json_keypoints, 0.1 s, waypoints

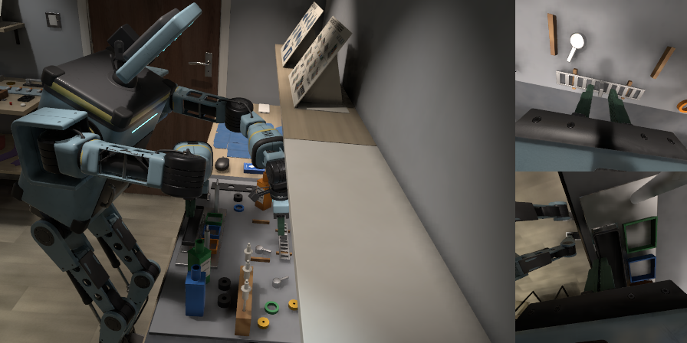R 304 -2 66, -1 0 -100, 98 18 0, 2. L 606 8 68, 12 2 -99, -19 98 0, 28. Base. Camera 692 -1065 831, -15 87 -47, 97 21 8
{"right": {"points": [304.7, -1.9, 185.8, 293.4, -3.6, 65.9, 314.8, 0.3, 65.8]}, "left": {"points": [591.4, 5.4, 187.5, 601.6, 31.2, 68.3, 610.5, -15.8, 68.5]}, "base": [0.0, 0.0, 0.000]}

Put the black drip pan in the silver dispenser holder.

{"right": {"points": [304.6, -1.8, 186.0, 293.9, -3.7, 66.0, 313.5, 0.2, 65.9]}, "left": {"points": [596.8, 6.3, 187.6, 607.6, 31.9, 68.4, 616.5, -15.1, 68.7]}, "base": [-0.4, -0.5, 0.000]}
